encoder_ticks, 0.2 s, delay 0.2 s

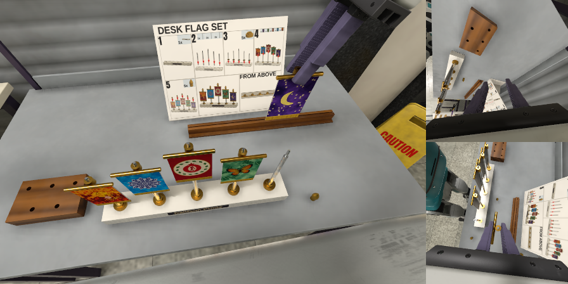R joints 125 60 -106 105 -56 85 -43, 424 -220 325, 2 34 -94, 100 -4 1, 22. L joints 84 93 -78 97 123 -68 -51, 462 411 263, 42 -53 -74, 78 62 0, 51. Torso joints 351. Base. Head -10 55. Camera 141 -12 549, 56 -10 -82, -17 -99 0
3475,2730,838,3242,1408,3012,1557,22,3007,3102,1166,3154,3448,1269,1466,51,351,0,0,2048,1936,2674

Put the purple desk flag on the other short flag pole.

3569,2803,866,3399,1469,3048,1675,0,3006,3102,1165,3154,3447,1271,1466,51,352,0,0,2048,1936,2674
